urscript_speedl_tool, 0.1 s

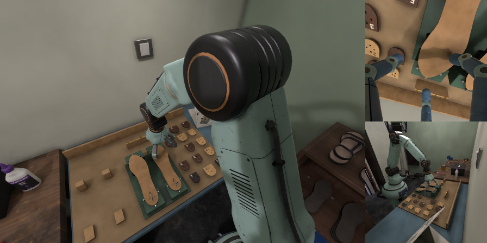R -108 562 441, -6 98 17, -94 1 -35, 87, tips 0 -51 146, 45 26 146, -44 26 146. Base. Camera 676, 0 68 73, 100 0 0

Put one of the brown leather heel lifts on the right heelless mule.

speedl(in_tool([-0.159, -0.144, 0.021, 0.02, 0.41, 0.35]), a=5)
rq_move(99)
set_thumb([0.000, 0.000, 0.000])
set_index([0.000, 0.000, 0.000])
set_middle([0.000, 0.000, 0.000])
set_base([0.000, 0.000, 0.00])
